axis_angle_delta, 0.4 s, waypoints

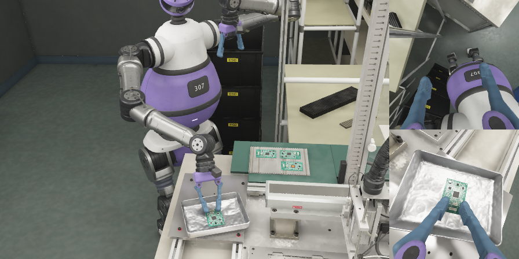R 752 -390 6, 53 -26 -81, -45 -89 0, 22. L 297 81 280, 0 0 -100, 0 -100 0, 100. Camera 1568 -983 967, -70 47 -54, 59 81 -6

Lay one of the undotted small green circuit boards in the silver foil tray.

right position: -0.2 0.6 4.1; rotation: -0.02 0.03 1.00 1.0
left position: 0.0 0.0 0.0
